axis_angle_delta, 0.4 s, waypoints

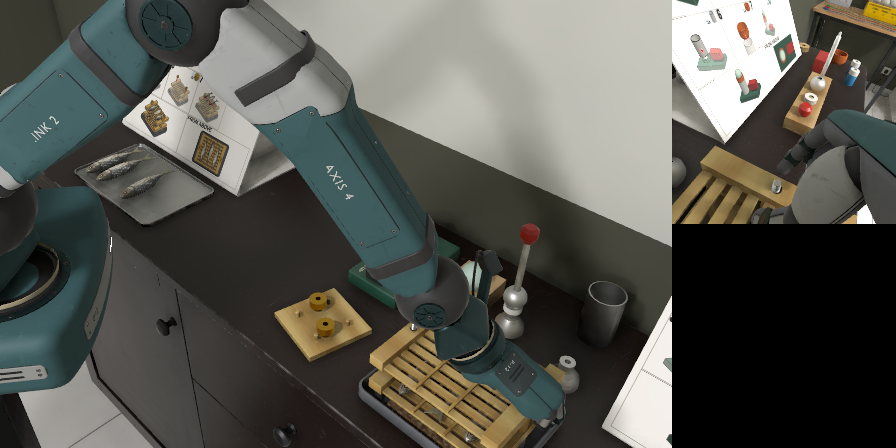R 651 -145 943, 26 37 -89, 61 -78 -14, 25, tips 15 19 124, 16 73 125, 6 44 69. Base. Camera 343 -625 1597, 12 79 -60, 99 -15 1

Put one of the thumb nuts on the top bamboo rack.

position: 0.0 0.0 0.1; gripper: 2.3; thumb: 0.0 0.2 0.0; index: 0.0 0.0 0.0; middle: 0.0 -0.1 0.5
base: 0.0 0.0 0.0
